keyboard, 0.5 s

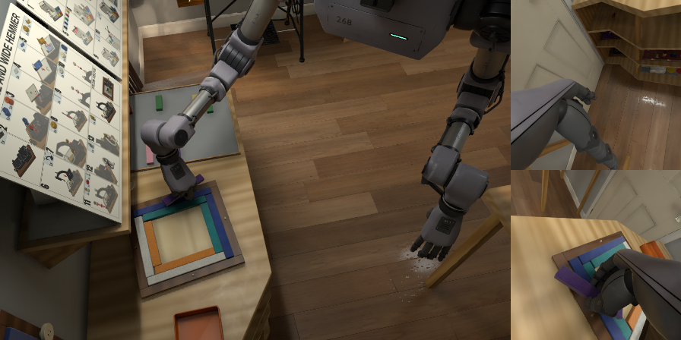R -247 1023 640, -22 97 11, 67 23 -71, 21, tips 15 28 125, 22 63 126, 5 63 125, -12 41 61, -27 39 54. L 434 966 459, 18 92 34, 44 -38 81, 96, tips 15 12 123, 26 -105 124, 5 -106 125, -16 -106 122, -40 -102 103. Base. Camera 1881, -2 82 57, 100 3 0

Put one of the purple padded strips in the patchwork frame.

R> a13 r1 s64 i3 e18 j4 x15
